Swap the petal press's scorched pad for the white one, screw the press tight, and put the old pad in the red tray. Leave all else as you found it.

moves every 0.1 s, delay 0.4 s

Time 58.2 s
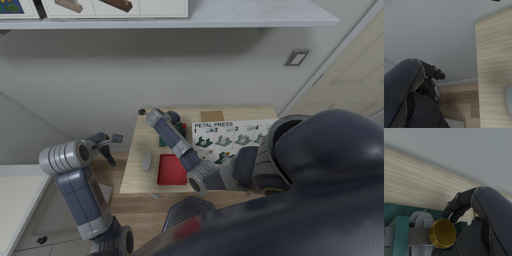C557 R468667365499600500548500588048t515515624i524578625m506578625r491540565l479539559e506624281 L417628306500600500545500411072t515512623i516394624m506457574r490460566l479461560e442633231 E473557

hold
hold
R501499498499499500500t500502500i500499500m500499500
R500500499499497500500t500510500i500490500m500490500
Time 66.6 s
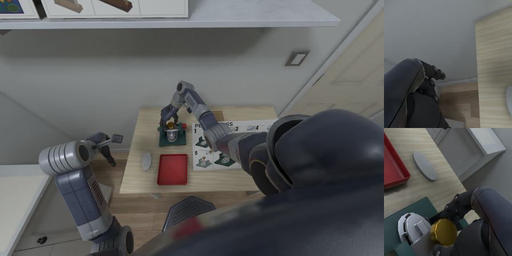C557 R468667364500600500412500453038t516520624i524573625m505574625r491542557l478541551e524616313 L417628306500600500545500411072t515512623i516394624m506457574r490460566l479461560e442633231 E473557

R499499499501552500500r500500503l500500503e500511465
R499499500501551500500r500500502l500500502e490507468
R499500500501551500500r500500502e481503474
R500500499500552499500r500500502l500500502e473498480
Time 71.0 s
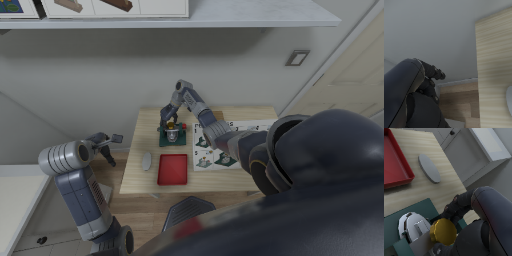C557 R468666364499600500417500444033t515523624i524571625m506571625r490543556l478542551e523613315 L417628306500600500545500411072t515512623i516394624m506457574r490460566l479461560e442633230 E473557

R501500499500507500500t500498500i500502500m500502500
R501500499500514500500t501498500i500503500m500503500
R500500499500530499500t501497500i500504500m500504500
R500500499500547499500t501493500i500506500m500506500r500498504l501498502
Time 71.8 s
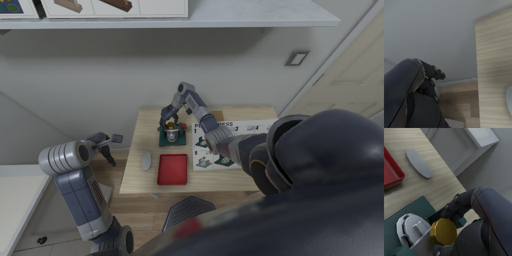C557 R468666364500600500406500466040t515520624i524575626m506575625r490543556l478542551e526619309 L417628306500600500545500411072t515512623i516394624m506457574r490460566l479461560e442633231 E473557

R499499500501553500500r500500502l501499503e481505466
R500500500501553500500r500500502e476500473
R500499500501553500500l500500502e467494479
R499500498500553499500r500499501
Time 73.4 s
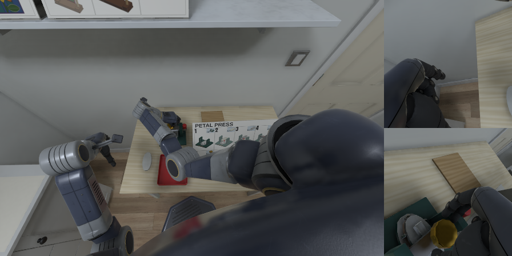C557 R468667364500600500587500548049t515515624i524579626m506578625r490541566l478539560e492612287 L417628306500600500545500411072t515512623i516394624m506457574r490460566l479461560e442633230 E473557

R500500499500499500500t500502500i499498500m500499500
R501499499500498501500t500510500i499489500m500490500
R501499499500494501500t500512500i500487500m500488500
R501499499500487500500t500511500i500492500
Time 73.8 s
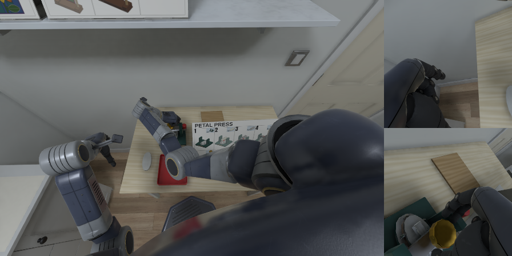C557 R468666364501600500587500549049t515515624i524579626m506578625r490541566l478539560e491612288 L417628306500600500545500411072t515512623i516394624m506457574r490460566l479461560e442633231 E473557

R501500499500469500500t500507499i500499499m500499499r500500499l500501499
R500501499500451500500t501519495i499494498m500495497r500500497l501500498
R501501498500442500500t502530490i498488496m500489494l501500497
R502500499500441500500i498487496m500487495r500500497l501501497
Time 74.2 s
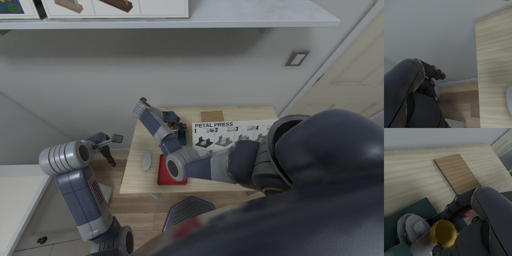C557 R468666364500600500585500552036t515520625i524571626m506572626r490541566l478539560e492613287 L417628306500600500545500411072t515512623i516394624m506457574r490460566l479461560e442633231 E473557

R502499501501443501500t501530490i498483495m500483494r500500497l501500497e543519494
R502499501501445501500r500500497l501500498e543514507
R502499500500446501500i498483496m500484495r500500497l500500498e537509516
R501499500500447501500t501531490i498484496r500500497l500500498e529503522
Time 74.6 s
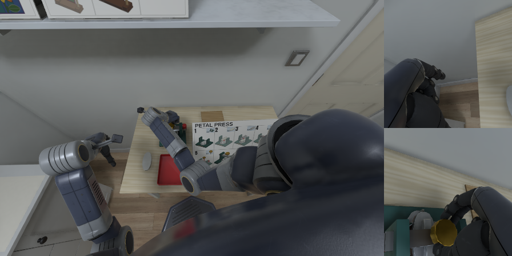C557 R467666364501600499537501593034t516523624i524571625m506572625r490541564l479539558e506625278 L417628306500600500545500411072t515512623i516394624m506457574r490460566l479461560e442633231 E473557

R501499499500447501500e523498529
R501499499500446501500r500501497l500501498e517492537
R501500500500443501500
R501500500500441501500
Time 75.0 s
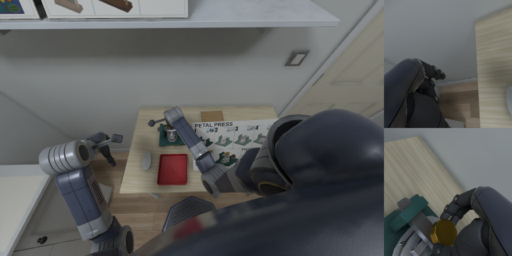C557 R467666364501600500456501590033t516523624i524570625m506571625r490540561l479539555e523631279 L417628306500600500545500411072t515512623i516394624m506457574r490460566l479461560e442633231 E473557

R501500500500441501500
R501500500499443500500r499501499l500501499
R501499500499452500500
R501499500499474501500
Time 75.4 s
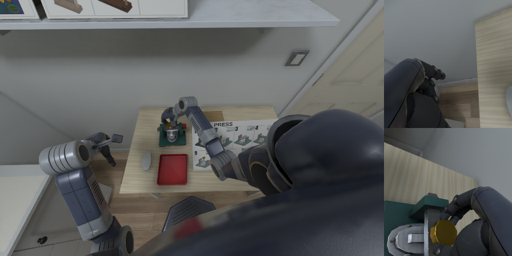C557 R467666364501600500404501529033t516522624i524570625m506571625r490541557l479540552e530628294 L417628306500600500545500411072t515512623i516394624m506457574r490460566l479461560e442633231 E473557

hold
R501499499500499500500
hold
Rt501519495i498491498m500490497
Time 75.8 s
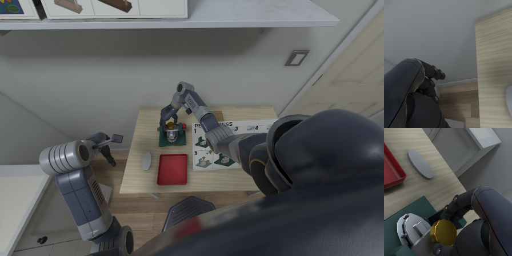C557 R467666364500600501414501450033t516522624i525570625m506571625r490542557l478541551e525615314 L417628306500600500545500411072t515512623i516394624m506457574r490460566l479461560e442633231 E473557

R500500500500502500500t500503500i500498500m500498500
R500500500500505500500t500499500i500501500m500501500
R501500499500510500500t500498500i500502500m500503500
R501500499500520500500t500497500i500504500m500504500
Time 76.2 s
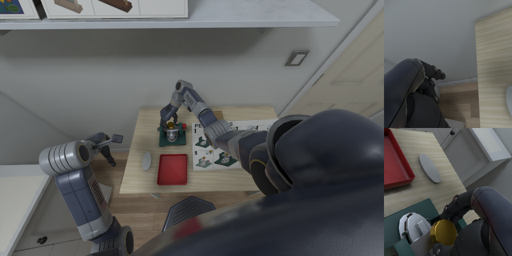C557 R467666364500600500417500444033t516522624i525570625m506571625r490542556l478541551e524613316 L417628306500600500545500411072t515512623i516394624m506457574r490460566l479461560e442633231 E473557

R500500499500536500500t500494500i500506500m500506500r500499501l500499501
R500500499500549500500i499507500r500499502l500499504
R501499498500554500500i499504500m500502500r500499506l500499503
R501499498500554500500t499499500l501499506
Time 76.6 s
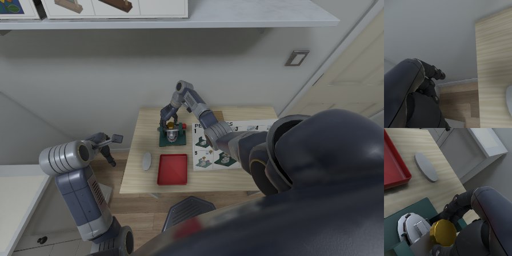C557 R467666364500600500413500450037t516520625i525572626m507573625r490542556l478541551e525615314 L417628306500600500545500411072t515512623i516394624m506457574r490460566l479461560e442633231 E473557

R500499498500552500500
R499499499501551500500t499501500r500500502l501499504e495510467
R499500500501551500500r500500502e484506471
R499500499500552499500r500500502e477501477
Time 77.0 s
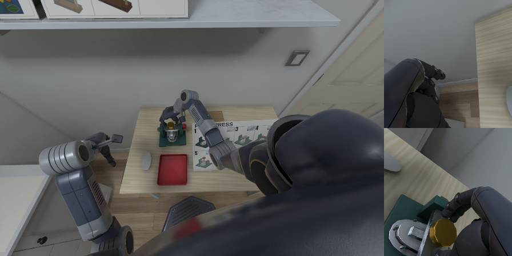C557 R468666364500600500401500514049t516515625i524579626m507579625r490541559l478540554e530626297 L417628306500600500545500411072t515512623i516394624m506457574r490460566l479461560e442633231 E473557

R500500499500553499500r500500502e469496484
R499500499500553499500r500500502
R499500498500554499500e463487503
R500499499500554499500
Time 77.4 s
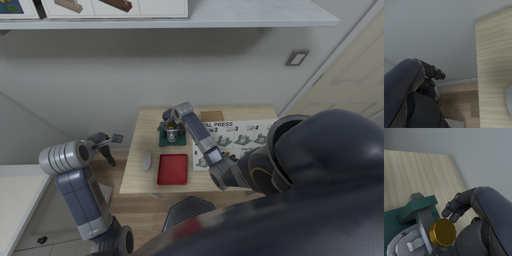C557 R468666365500600500440500580048t515515625i524579626m507578625r490541563l479539559e528631282 L417628306500600500545500411072t515512623i516394624m506457574r490460566l479461560e442633231 E473557

R499500498500554499500
R500500498500554498500
R499499498499553498500
R500498498499548499500
